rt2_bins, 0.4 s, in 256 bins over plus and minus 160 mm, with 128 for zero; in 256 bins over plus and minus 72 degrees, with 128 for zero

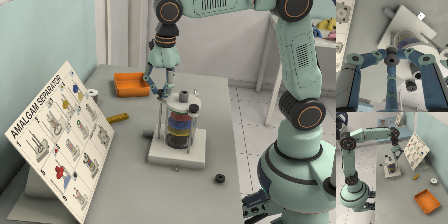R 444 43 216, 0 0 -100, -99 11 0, 22, tips 0 -19 146, 16 9 146, -18 10 146. Base. Camera 494 969 685, -7 -86 -51, -100 4 7

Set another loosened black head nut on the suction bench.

0 129 130 150 128 128 124 242 128 125 130 132 130 131 125 130 130 128 128 128
